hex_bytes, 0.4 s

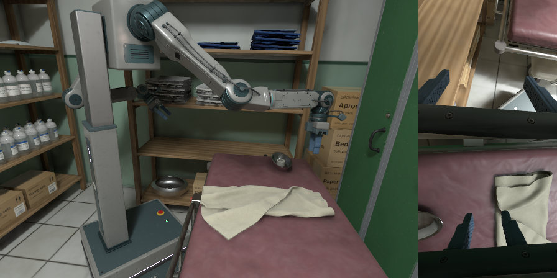R 449 341 883, -4 99 -13, -9 -14 -99, 40. L -251 328 1381, 73 69 -1, -1 0 -100, 110. Camera 1199, 1 33 95, 100 -2 0

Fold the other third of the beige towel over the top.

6019E590885978F7F0A1E8017FC7FF800800800000
